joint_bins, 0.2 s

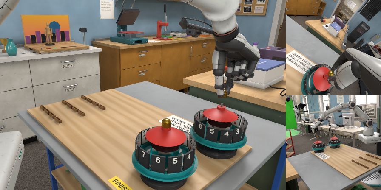R joints -1 34 73 9 47 -49, 809 78 229, 0 -1 -100, 91 42 -1, 9, tips 21 44 176, 22 85 178, 9 64 89, -14 60 80, -31 60 72. Torso joints 518. Base. Camera 335 -515 465, 29 89 -34, 95 -31 2

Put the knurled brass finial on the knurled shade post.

128 129 129 130 126 127 0 128 128 128 128 128 128 128 128 128 128 128 128 128 128 128 128 128 128 128
